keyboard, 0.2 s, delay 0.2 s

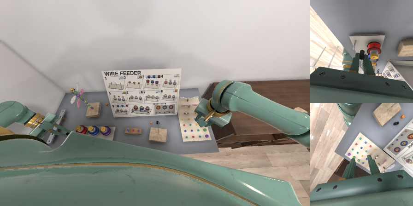R 215 446 170, 0 100 0, -80 0 60, 36. L -465 550 143, 53 82 -20, 36 0 93, 13. Base. Head 12 59. Camera 639, 0 86 52, 100 0 0

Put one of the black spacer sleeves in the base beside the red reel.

R> x1 L> d1 f2 s5 e1 x13
